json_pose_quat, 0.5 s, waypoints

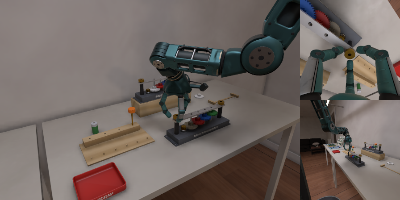R 397 177 907, 0 0 -100, -23 97 0, 37, tips 0 -27 152, 24 14 152, -23 13 152. Base. Camera -151 546 1257, 83 -39 -40, -44 -90 -3
{"arm": {"position": [0.397, 0.177, 0.907], "rotation": [0.001, -0.116, 0.993, 0.000], "gripper": 0.037, "thumb": [0.000, -0.027, 0.152], "index": [0.024, 0.014, 0.152], "middle": [-0.023, 0.013, 0.152]}, "base": [0.000, 0.000, 0.000]}

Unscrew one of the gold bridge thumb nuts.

{"arm": {"position": [0.397, 0.178, 0.907], "rotation": [-0.002, -0.104, 0.995, 0.000], "gripper": 0.029, "thumb": [0.000, -0.023, 0.152], "index": [0.020, 0.012, 0.152], "middle": [-0.020, 0.011, 0.152]}, "base": [0.000, 0.000, 0.001]}
